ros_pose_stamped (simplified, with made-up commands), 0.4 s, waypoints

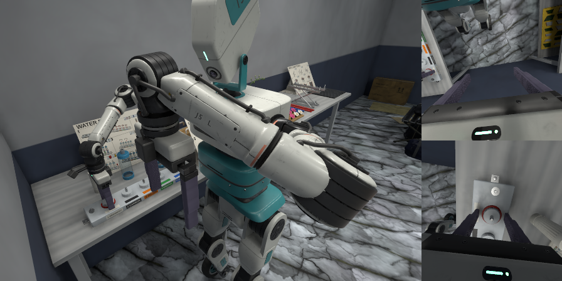R 447 -348 843, 0 0 -100, 2 -100 0, 74. L 406 170 1186, 0 0 -100, 0 100 0, 128. Base. Camera 564 489 1516, -57 -67 -48, -76 65 -2
right_pose: {position: {x: 0.4470, y: -0.3480, z: 0.8428}, orientation: {x: -1.000, y: -0.010, z: -0.001, w: 0.001}}
right_gripper: {position: 0.0736}
left_pose: {position: {x: 0.4060, y: 0.1698, z: 1.1856}, orientation: {x: 0.000, y: -1.000, z: 0.000, w: 0.000}}
left_gripper: {position: 0.1280}
base: {forward: 0.0000, left: 0.0000, turn_left: 0.000}

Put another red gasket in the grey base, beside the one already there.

right_pose: {position: {x: 0.4460, y: -0.3257, z: 0.9962}, orientation: {x: -1.000, y: -0.010, z: -0.001, w: 0.001}}
base: {forward: -0.0002, left: 0.0000, turn_left: 0.000}
